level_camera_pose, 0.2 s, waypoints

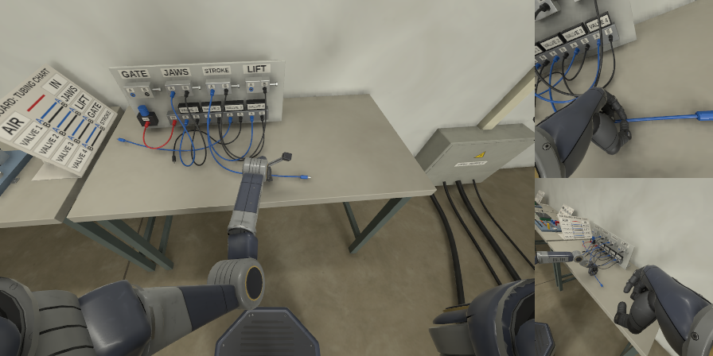R 472 241 272, -45 90 1, -51 -26 82, 10, tips 17 29 106, 18 64 108, 6 44 74, -10 40 66, -21 39 59. L 6 659 523, 29 95 9, 29 0 -96, 0, tips 17 -37 107, 19 -52 108, 6 -45 63, -10 -43 56, -22 -42 51. Base. Head 0 52. Camera 1512, 0 79 61, 100 0 0
R618560318455590501449474582010t500500500i500500500m500500500r500500500l500500500 L502665381529595509529500404000t500500500i500500500m500500500r500500500l500500500 B500500500 E500500

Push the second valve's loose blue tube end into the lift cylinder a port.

R618560318455590501449474582009t500501499l500501499 L502666381529595509529500404000t503478484i505521483 E501500
